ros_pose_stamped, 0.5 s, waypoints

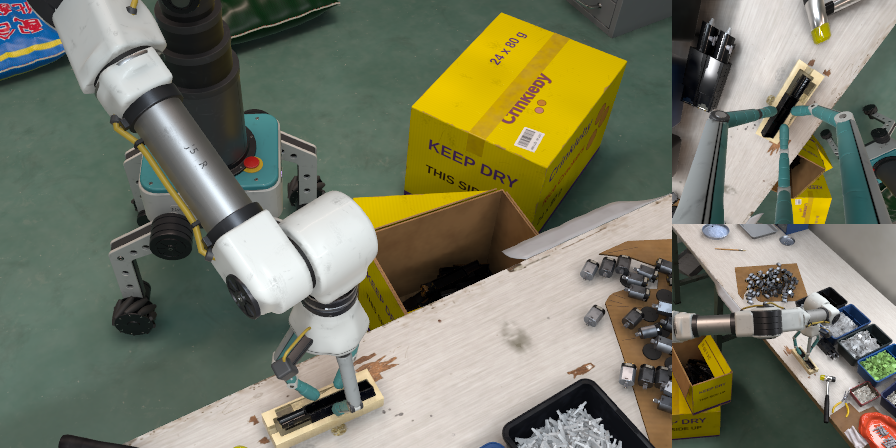R 226 -816 779, 0 0 -100, -41 91 0, 25, tips 0 -19 200, 16 10 200, -16 10 200. Base. Camera 210 -1328 1700, 3 65 -76, 100 -5 0
pose: {position: {x: 0.2260, y: -0.8160, z: 0.7795}, orientation: {x: -0.208, y: 0.978, z: -0.001, w: 0.001}}
gripper: {position: 0.0252}
thumb: {thumb_x: 0.0000, thumb_y: -0.0192, thumb_z: 0.1996}
index: {index_x: 0.0164, index_y: 0.0096, index_z: 0.1997}
middle: {middle_x: -0.0161, middle_y: 0.0097, middle_z: 0.1997}
base: {forward: 0.0000, left: 0.0000, turn_left: 0.000}

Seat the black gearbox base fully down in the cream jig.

pose: {position: {x: 0.2268, y: -0.8170, z: 0.7738}, orientation: {x: -0.208, y: 0.978, z: -0.001, w: 0.000}}
gripper: {position: 0.0255}
thumb: {thumb_x: 0.0000, thumb_y: -0.0194, thumb_z: 0.1999}
index: {index_x: 0.0167, index_y: 0.0100, index_z: 0.1996}
middle: {middle_x: -0.0161, middle_y: 0.0098, middle_z: 0.1997}
base: {forward: 0.0000, left: 0.0001, turn_left: 0.000}
